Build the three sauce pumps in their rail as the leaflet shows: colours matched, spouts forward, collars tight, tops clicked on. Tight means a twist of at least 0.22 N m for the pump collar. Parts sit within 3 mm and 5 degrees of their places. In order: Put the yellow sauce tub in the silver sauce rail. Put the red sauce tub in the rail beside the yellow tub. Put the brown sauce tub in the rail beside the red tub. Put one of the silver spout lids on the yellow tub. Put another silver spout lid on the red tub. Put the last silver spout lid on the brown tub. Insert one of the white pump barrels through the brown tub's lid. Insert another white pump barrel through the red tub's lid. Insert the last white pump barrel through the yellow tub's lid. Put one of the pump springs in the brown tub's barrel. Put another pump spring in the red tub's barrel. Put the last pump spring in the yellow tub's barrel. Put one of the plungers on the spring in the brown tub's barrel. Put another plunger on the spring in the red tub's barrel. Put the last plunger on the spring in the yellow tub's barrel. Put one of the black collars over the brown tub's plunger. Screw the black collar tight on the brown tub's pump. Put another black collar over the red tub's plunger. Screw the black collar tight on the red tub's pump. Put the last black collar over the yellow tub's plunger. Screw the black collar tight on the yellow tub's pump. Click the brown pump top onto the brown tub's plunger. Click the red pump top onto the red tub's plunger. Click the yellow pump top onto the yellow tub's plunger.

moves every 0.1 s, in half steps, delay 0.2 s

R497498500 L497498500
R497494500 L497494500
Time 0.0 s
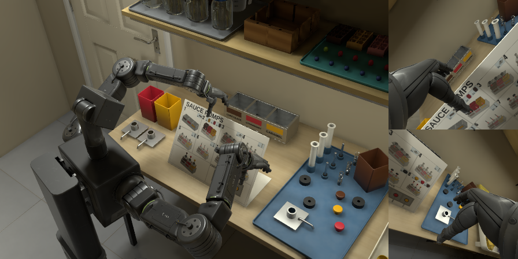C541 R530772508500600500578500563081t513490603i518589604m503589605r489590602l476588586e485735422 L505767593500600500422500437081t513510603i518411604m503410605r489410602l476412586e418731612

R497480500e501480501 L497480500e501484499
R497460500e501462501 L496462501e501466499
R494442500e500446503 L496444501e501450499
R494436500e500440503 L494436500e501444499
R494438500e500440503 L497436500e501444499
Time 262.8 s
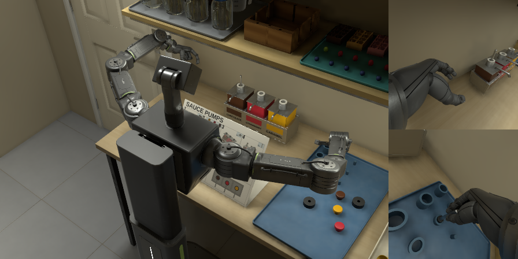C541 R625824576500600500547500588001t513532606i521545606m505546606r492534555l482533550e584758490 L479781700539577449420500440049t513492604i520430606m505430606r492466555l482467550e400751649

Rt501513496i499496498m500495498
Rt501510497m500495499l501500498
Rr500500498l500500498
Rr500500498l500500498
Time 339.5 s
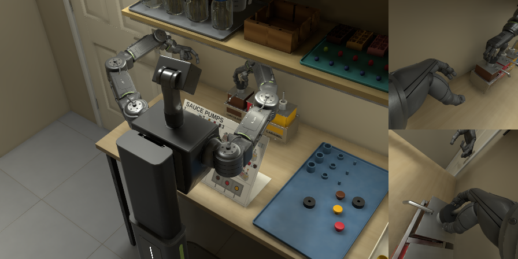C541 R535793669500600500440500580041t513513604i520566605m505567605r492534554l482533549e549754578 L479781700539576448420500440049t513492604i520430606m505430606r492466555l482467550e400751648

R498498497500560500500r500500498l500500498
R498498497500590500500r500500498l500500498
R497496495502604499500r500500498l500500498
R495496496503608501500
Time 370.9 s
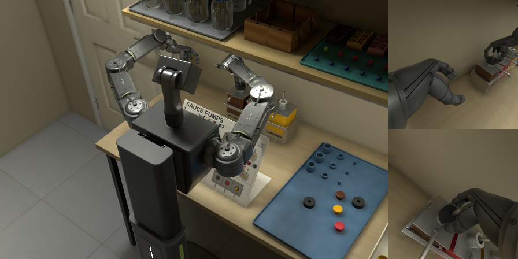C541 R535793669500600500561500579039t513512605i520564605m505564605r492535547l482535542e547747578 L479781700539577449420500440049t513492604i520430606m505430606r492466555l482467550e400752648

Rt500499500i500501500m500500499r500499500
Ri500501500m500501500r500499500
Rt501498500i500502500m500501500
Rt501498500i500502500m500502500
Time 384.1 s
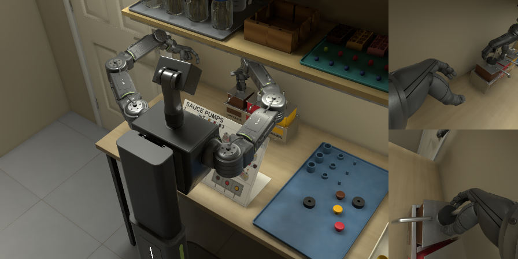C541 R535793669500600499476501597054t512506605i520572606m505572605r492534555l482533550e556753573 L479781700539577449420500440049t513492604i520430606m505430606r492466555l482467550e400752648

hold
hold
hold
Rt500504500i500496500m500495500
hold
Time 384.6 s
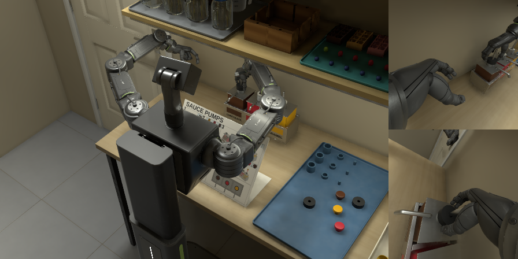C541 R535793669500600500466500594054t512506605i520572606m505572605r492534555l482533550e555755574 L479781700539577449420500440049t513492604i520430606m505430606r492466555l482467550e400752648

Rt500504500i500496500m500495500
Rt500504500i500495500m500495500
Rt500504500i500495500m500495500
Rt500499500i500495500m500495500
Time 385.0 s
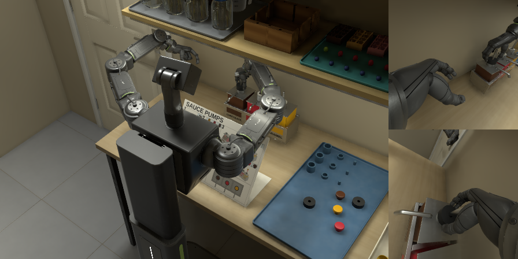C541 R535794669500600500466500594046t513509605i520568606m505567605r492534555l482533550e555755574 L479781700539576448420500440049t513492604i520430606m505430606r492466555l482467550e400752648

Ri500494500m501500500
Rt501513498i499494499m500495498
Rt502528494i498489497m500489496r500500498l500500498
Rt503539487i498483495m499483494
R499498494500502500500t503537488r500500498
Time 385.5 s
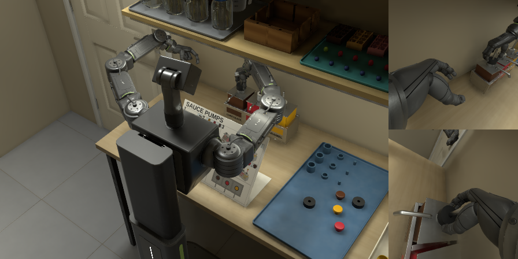C541 R535794670500600500466500594042t513509605i520563606m505564605r492534555l482533550e555755574 L479781700539576448420500440049t513492604i520430606m505430606r492466555l482467550e400752648

R497498495500508500500t504537488i498480495m500481494r500500498l500500498e498492501
R496498493500512500500r500500498e502488499
R496500493500516500500r500500498l500500498
R498500492500516500500
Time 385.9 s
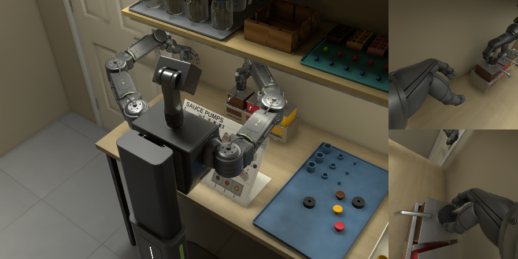C541 R535794669500600500468500595038t512513604i520564605m504563605r492534553l482533548e555755574 L479781700539576448420500440049t513492604i520430606m505430606r492466555l482467550e400752648

R499500494500518500500t506537487r499500498l500501498
R499500494500518500500
R499500494500518500500t508537487m499481493r500500498l500501498
R500500496500518500500
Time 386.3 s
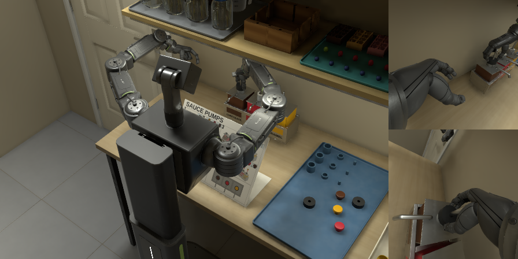C541 R535794669500600500477500597038t509513604i520563605m505563605r492534551l482534545e557753573 L479781700539576448420500440049t513492604i520430606m505430606r492466555l482467550e400752648

R500500496500518500500t510537487r500501498
R500500496500516500500
R500500496500514500500t513537487l500501499
R500498496500510500500
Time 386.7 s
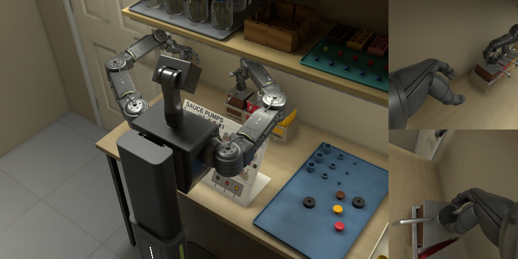C541 R535794669500600501486499599037t507513604i521562605m505563605r492534548l482535544e557752573 L479781700539576449420500440049t513492604i520430606m505430606r492466555l482467550e400752648

R500498496500508500500
R500498496500508500500t515537487r500501499
R500498496500498500500
hold
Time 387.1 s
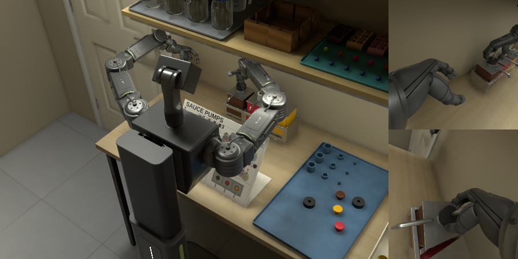C541 R535794669500600501492499600037t507513604i521562605m505563605r492535547l482535543e557752573 L479781700539576448420500440049t513492604i520430606m505430606r492466555l482467550e400752648

R500498496500498500500t516537487i497481495
hold
hold
R498498497500496500500
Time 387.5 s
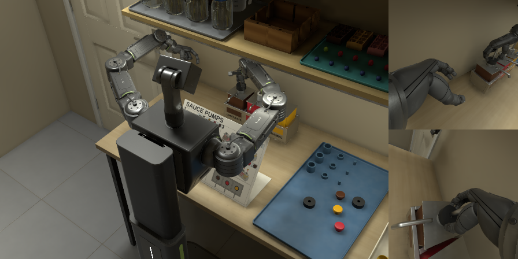C541 R535794669500600501491499600037t508513604i521563605m505563605r492536547l482536543e557752573 L479781700539576448420500440049t513492604i520430606m505430606r492466555l482467550e400752648

R498498497500492500500
R497498495500488500500t515538486i496480494
R497498495500486500500
R497498495500486500500
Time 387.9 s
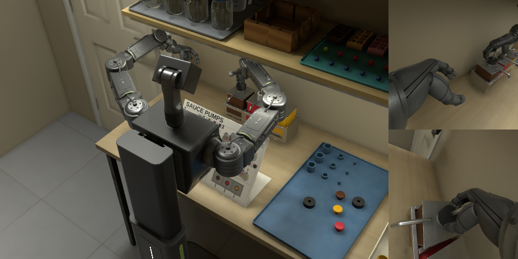C541 R535794669500600501488499599037t510513604i521563605m505563605r492536547l482536543e557752573 L479781700539577448420500440049t513492604i520430606m505430606r492466555l482467550e400752648

R498498497501486502500
R498500497501486502500
R497500495501488502500
R497500495502492499500
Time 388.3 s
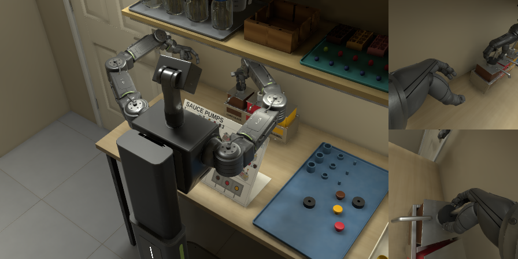C541 R535794669500600500480500598038t513513605i520563605m504562605r492536547l482536543e557753573 L479781700539576448420500440049t513492604i520430606m505430606r492466555l482467550e399752648

hold
Rt508538486m500483494
R496500498500500500500
hold
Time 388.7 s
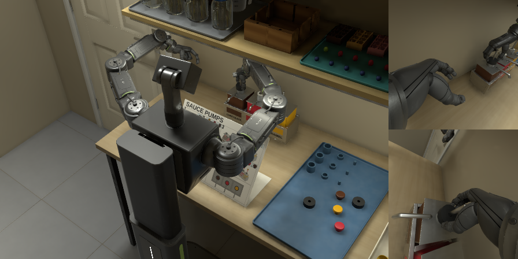C541 R535794669500600501474499596037t515513605i520563605m504562605r492536547l482536543e557754573 L479781700539576449420500440049t513492604i520430606m505430606r492466555l482467550e399752648

hold
hold
Rt506531491i498483496m501487496
Rt506526493i499485497m501489497
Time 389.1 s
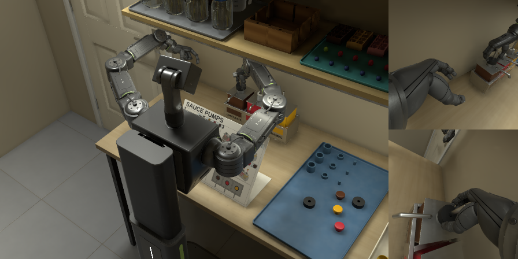C541 R535794669500600501473499596038t515512605i520564605m504562605r492536547l482536543e556754573 L479781700539577449420500440049t513492604i520430606m505430606r492466555l482467550e400752648

Rt505523495i499487498m501491498
Rt505520496i499489498m501492498
R495500496500496500500t505518497
R495500496500492500500t504517497i498490498m501493498
R497500495500488500500t504516497
R498500497500486500500t503516498i499491499m500494499
Rt503515498i499492499
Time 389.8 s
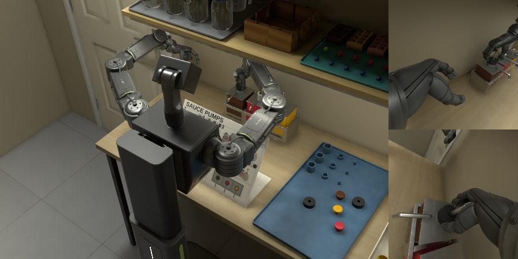C541 R535793669500600501471499596039t515511605i519563605m505562605r492536547l482536543e556754573 L479781700539576449420500440049t513492604i520430606m505430606r492466555l482467550e400752648

Rt501515498m500495499
hold
hold
R500500496501496502500t499514498
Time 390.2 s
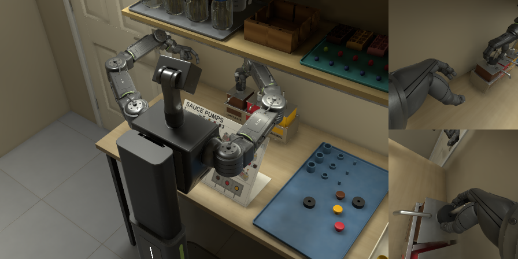C541 R535793669500600501466499594039t516511605i519564606m504562605r492536547l482536543e556755574 L479781700539577449420500440049t513492604i520430606m505430606r492466555l482467550e400752648

R500500496500492500500
R500500496500488500500t498514498
R500498496500488500500i500492498m501495498
R501498497500488500500
R501498497500488500500
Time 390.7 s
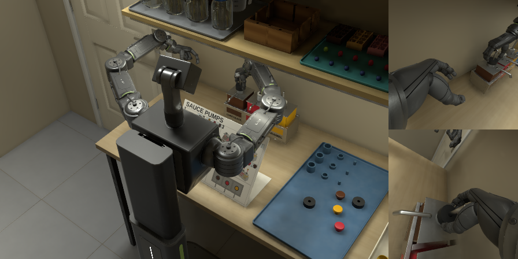C541 R535794669500600501462499592039t515511605i519564606m504562605r492536547l482536543e555755574 L479781700539576448420500440049t513492604i520430606m505430606r492466555l482467550e400752648

hold
Rt497514498i499492499m501495499
hold
hold
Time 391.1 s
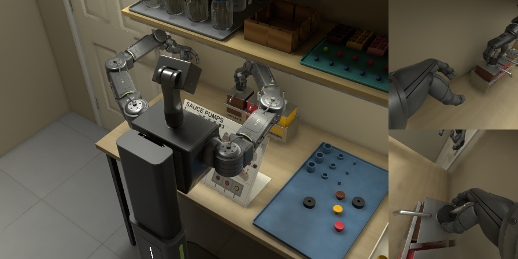C541 R535794669500600500456499590039t515511604i520564605m504562605r492536547l482536543e554756575 L479781700539576448420500440049t513492604i520430606m505430606r492466555l482467550e400752648

R500498496500502500500
R501498495500506500500t496513498
R502498496500508500500
R502498496500510500500
hold
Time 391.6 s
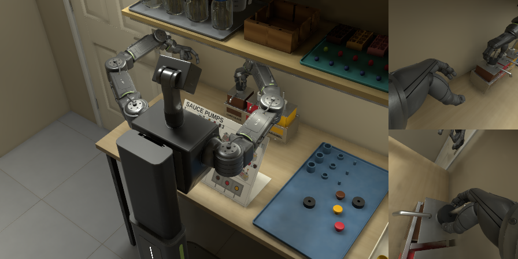C541 R535794669500600500458500591039t514511604i520564605m505562605r492536547l482536543e554756575 L479781700539576449420500440049t513492604i520430606m505430606r492466555l482467550e400752648

hold
hold
hold
R500498496500502500500
R500498496500506500500
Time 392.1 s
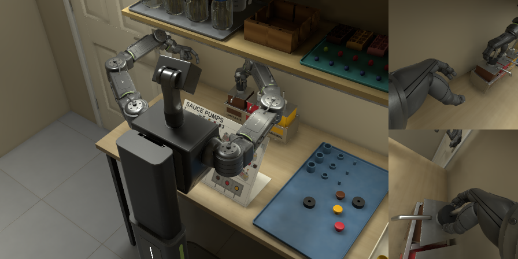C541 R535794670500600500462500592039t512511604i520563605m505562605r492536547l482536543e554756575 L479781700539576449420500440049t513492604i520430606m505430606r492466555l482467550e400752648

R500498496502508499500
R500498496502510499500t501514498i499493499
R501498495500510500500
R501498495500510500500
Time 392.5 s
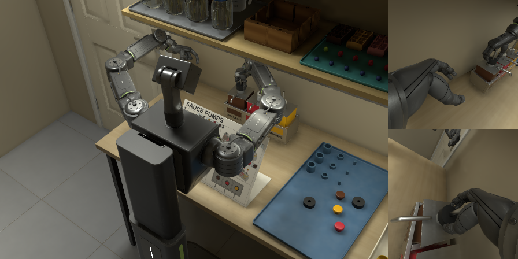C541 R535794669500600501465499594039t511511604i520563605m505563605r492536547l482536543e555756574 L479781700539576448420500440049t513492604i520430606m505430606r492466555l482467550e400752648

Rt503514498
hold
hold
hold
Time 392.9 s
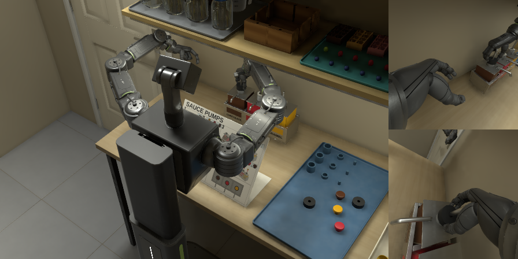C541 R535794669500600501469499595039t510511604i520563605m505563605r492536547l482536543e556755574 L479781700539576448420500440049t513492604i520430606m505430606r492466555l482467550e400752648

R499498498500504500500t504514498
R499498498500506500500
R498498497500508500500
R500498496500508500500e498492501 Le505500501
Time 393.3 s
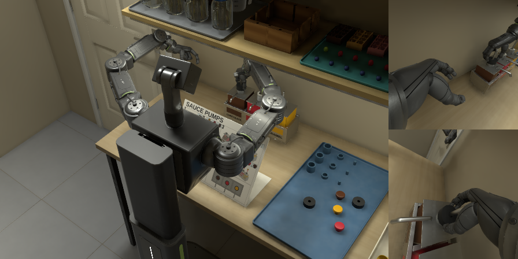C541 R535794669500600501470499595039t511511604i520563605m505563605r492536547l482536543e556755574 L479781700539576449420500440049t513492604i520430606m505430606r492466555l482467550e400752648

hold
R500498496500504500500
hold
hold
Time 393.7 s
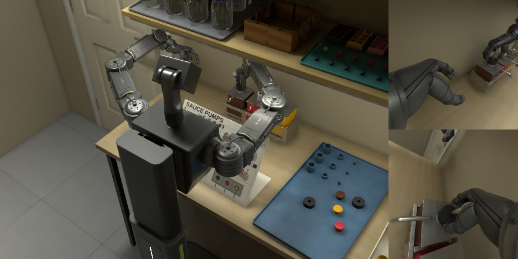C541 R535794669500600501474499597039t512511604i520563605m505563605r492536547l482536543e556754573 L479781700539576449420500440049t513492604i520430606m505430606r492466555l482467550e400752648

hold
Rt503510499i499495499m500495498
Rt501503500i500498500m500498500
Rt500499500i500501500m500501500
Rt500499500i500501500
Rt500499500i500502500m500502500
Rt500498500i500503500m500503500
Rt501495500i500507500m500508500r500499501l500499501
Rt501493500i500509500m500510500r500498503l501498502
Rt501496500r500499505l501497503
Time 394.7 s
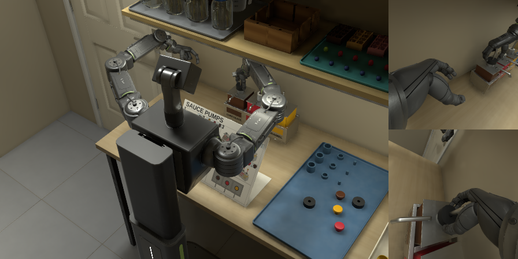C541 R535794669500600501475499597044t511509604i521566605m505565605r492536547l482536543e556754573 L479781700539576449420500440049t513492604i520430606m505430606r492466555l482467550e400751648

Ri499504500l500499504
Rr500500502l500499503
Rr500500502l500500502
Rl501499502
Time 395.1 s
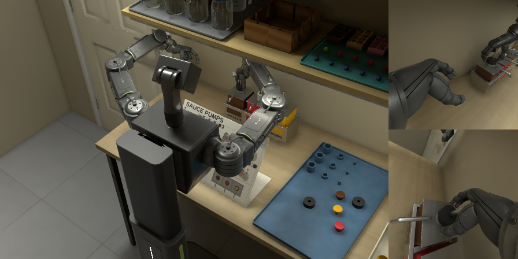C541 R535794670500600501475499597059t512504604i520575605m505575605r492534551l482533546e556754573 L479781700539576449420500440049t513492604i520430606m505430606r492466555l482467550e400752648

Rr500500502
Rr500500502
Rl500500501
hold
R500488496500504500500r500500501
R500468496500510500500l500501501
R500442496500520500500
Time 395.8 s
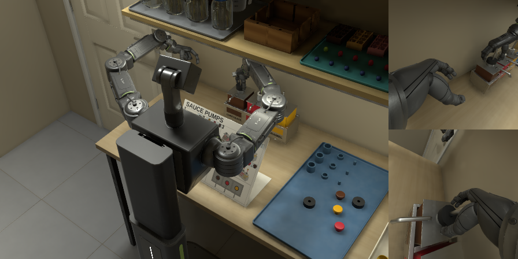C541 R535794670500600501475499597059t512503604i520575606m505575605r492534555l483532549e556754573 L479781700539576449420500440049t513492604i520430606m505430606r492466555l482467550e400752648

R501420495500530500500
R506416478500536500500
R510426454500538500500e526442469
R519446429500534500500
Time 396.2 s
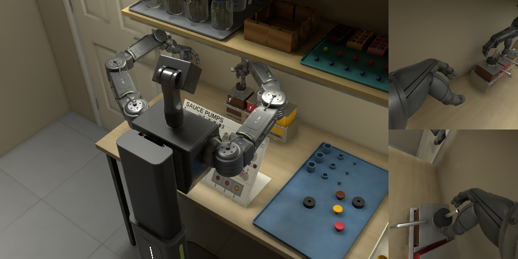C541 R535786669500600500484500599059t512503604i520575606m505575605r492534555l482533550e556749573 L479781700539576448420500440049t513492604i520430606m505430606r492466555l482467550e400751648

R526466410501528502500
R538484399499520503500
R550498395498514501500
R556504393498510501500e566496410
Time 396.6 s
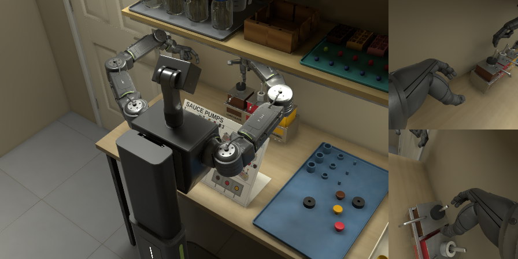C541 R538776660500600501504499600059t512503604i520575606m505575605r492534555l482533550e563740565 L479781700539576448420500440049t513492604i520430606m505430606r492466555l482467550e400752648

R558508394498508501500e561500406
R558508394498508501500e556502405
R558508394498508501500e550508403
R559510396498508501500e543510403
